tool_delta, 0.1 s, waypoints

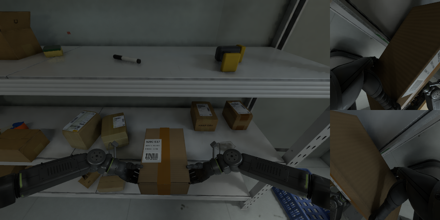R 78 528 276, -97 -13 -21, -16 97 18, 81, tips 12 -17 100, 17 100 96, 3 96 103, -11 94 100, -24 88 86. L -81 526 277, 97 -13 -20, -16 -97 -17, 81, tips 12 15 100, 17 -103 94, 3 -99 100, -11 -97 99, -24 -94 81. Base. Head 0 37. Camera 1273, 0 60 80, 100 0 0

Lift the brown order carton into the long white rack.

R500498504501500500500t499525505i501497502m501481503r501492502l500500500 L499503504499500501500t501478505i501504502m500515503r501507503l500499499 B500500500 E500501
